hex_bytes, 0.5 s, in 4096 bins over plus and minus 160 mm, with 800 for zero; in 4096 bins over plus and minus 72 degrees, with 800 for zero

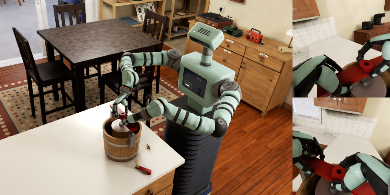R -61 846 1099, 29 82 -50, -86 0 -50, 30, tips 12 18 104, 20 61 105, 5 61 105. L -28 845 1040, -28 84 47, 86 0 50, 19, tips 13 -17 104, 13 -59 105, 6 -38 52. Base. Camera 1087, 4 55 83, 100 -7 0

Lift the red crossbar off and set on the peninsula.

90580968F800800800D098008008008008008008008008009037E969E800800800F64800800800800800800800800800800800800
